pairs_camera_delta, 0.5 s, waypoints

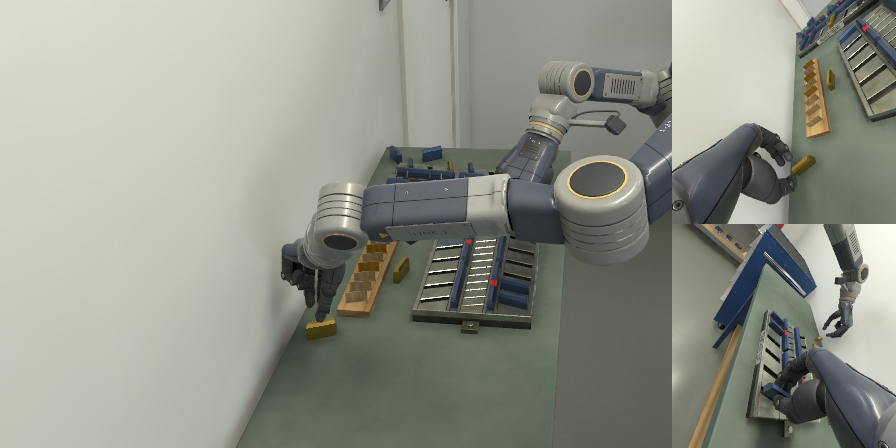R 304 -3 1517, -8 89 46, -56 34 -76, 5, tips 15 36 124, 24 56 125, 6 57 125, -10 43 56, -22 42 51. L -25 114 1322, -11 87 48, 22 50 -84, 19, tips 15 -30 125, 24 -64 125, 7 -64 126, -10 -40 66, -21 -39 60. Base. Camera 759, -8 -89 -45

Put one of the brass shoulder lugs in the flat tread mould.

R: position x=+0 y=+2 z=+1 rotation rx=+0.0 ry=+0.1 rz=+0.2 grip=-5 thumb thumb_x=+1 thumb_y=+11 thumb_z=-3 index index_x=-1 index_y=-5 index_z=-2 middle middle_x=-1 middle_y=-5 middle_z=-2 ring ring_x=+0 ring_y=+0 ring_z=+0 little little_x=+0 little_y=+0 little_z=+0 | L: position x=-1 y=+8 z=+14 rotation rx=+0.0 ry=-0.1 rz=+0.1 grip=+1 thumb thumb_x=+0 thumb_y=+1 thumb_z=-1 index index_x=+0 index_y=+0 index_z=+1 middle middle_x=+0 middle_y=+0 middle_z=+0 ring ring_x=+0 ring_y=+0 ring_z=-1 little little_x=+0 little_y=+0 little_z=+0 | base forward=+0 left=+0 turn_left=+0.0
